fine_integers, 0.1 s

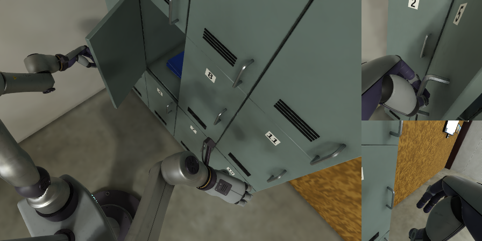R 570 -199 1146, 40 -1 -92, 34 -93 15, 42, tips 17 22 137, 25 81 138, 6 81 138, -15 82 134. L 457 510 996, 58 -48 -66, -63 -77 0, 0, tips 15 -46 135, 23 -55 137, 5 -59 138, -12 -58 133. Camera 325 -173 1931, 27 27 -92, 82 -58 6
56990,-19889,114582,29456,5656,6069,4229,1662,2207,13677,2515,8069,13784,550,8103,13751,-1452,8163,13406,45747,51046,99564,24753,-8783,11267,0,1527,-4632,13522,2271,-5466,13669,550,-5927,13752,-1240,-5793,13301

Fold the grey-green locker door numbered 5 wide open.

57970,-20240,114838,28906,7020,5968,4269,1672,2150,13670,2531,8008,13761,550,8021,13746,-1487,8145,13406,44905,54738,99669,24757,-9110,10969,0,2074,-7351,12192,2172,-3971,12969,550,-4950,13258,-1231,-5301,13117
